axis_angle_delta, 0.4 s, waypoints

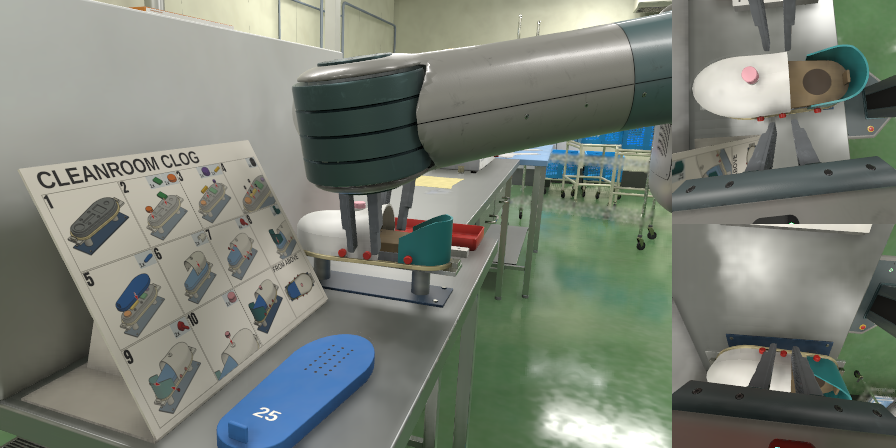R 549 -50 105, 2 31 -95, -100 7 0, 28. L 546 112 104, 2 -31 -95, -100 -8 0, 28. Base. Camera 255 911 339, 38 -89 -23, -92 -40 1

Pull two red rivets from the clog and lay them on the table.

right position: 0.0 1.3 -2.6; rotation: 0.23 -0.86 -0.45 0.2
left position: 0.1 -1.3 -2.3; rotation: -0.58 -0.78 0.23 0.2
base: 0.0 0.0 0.0
